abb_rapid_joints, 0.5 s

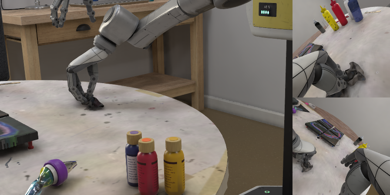R joints 19 88 -5 129 70 -74 47, 548 -439 213, 0 0 -100, 100 0 0, 104, tips 9 -10 133, 25 112 135, 7 113 135, -11 113 131. L joints 93 2 -98 73 54 -51 81, 633 -284 17, 0 0 -100, -87 50 0, 0, tips 17 -43 134, 26 -56 136, 5 -53 136, -11 -52 131. Torso joints 590. Camera 1280 832 357, -59 -76 -26, -78 62 -5
T_ROB_R: MoveAbsJ [18.7,87.9,-5.4,128.8,70.5,-74.2,46.6], vmax, fine, tool0;
T_ROB_R: g_MoveTo 103.7;
T_ROB_R: Set_thumb [8.8,-9.9,133.1];
T_ROB_R: Set_index [24.9,112.2,134.9];
T_ROB_R: Set_middle [6.5,112.7,135.4];
T_ROB_R: Set_ring [-11.4,113.1,131.4];
T_ROB_L: MoveAbsJ [92.5,1.7,-98.3,73.2,54.0,-51.3,80.9], vmax, fine, tool0;
T_ROB_L: g_MoveTo 0.0;
T_ROB_L: Set_thumb [17.2,-42.8,134.4];
T_ROB_L: Set_index [26.2,-55.6,136.2];
T_ROB_L: Set_middle [5.2,-53.0,135.7];
T_ROB_L: Set_ring [-10.9,-51.8,131.4];
Set_torso [589.8];

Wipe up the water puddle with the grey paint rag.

T_ROB_R: MoveAbsJ [18.7,87.9,-5.4,128.8,70.4,-74.2,46.7], vmax, fine, tool0;
T_ROB_L: MoveAbsJ [92.9,3.9,-98.8,79.9,51.4,-53.6,85.7], vmax, fine, tool0;
T_ROB_L: g_MoveTo 0.2;
T_ROB_L: Set_thumb [20.1,-69.2,122.6];
T_ROB_L: Set_index [20.8,-38.5,128.9];
T_ROB_L: Set_middle [5.4,-43.6,130.8];
T_ROB_L: Set_ring [-10.9,-51.7,131.4];
